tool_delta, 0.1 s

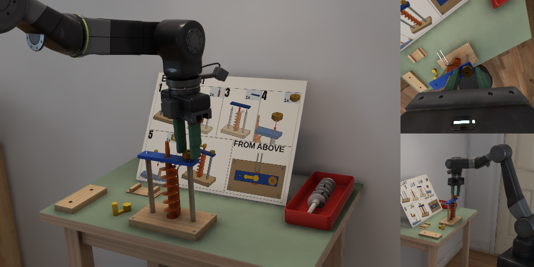R -43 350 989, 0 100 1, 59 0 -81, 38. Camera 531, -2 31 95, 100 5 0

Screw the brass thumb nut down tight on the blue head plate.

R501500500500500500462
